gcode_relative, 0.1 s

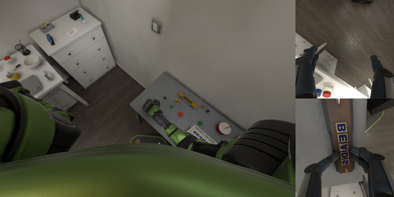R 383 -16 70, -9 6 -99, -77 63 11, 28, tips 0 -23 145, 12 22 146, -12 23 147. L 251 741 262, 0 0 -100, -100 0 0, 126, tips 0 75 145, 12 -74 147, -12 -74 147. Base. Camera 91 8 1029, 39 3 -92, 8 -100 0

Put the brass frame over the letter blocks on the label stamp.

T1 G91 G1 X0.1 Y0.0 Z7.4
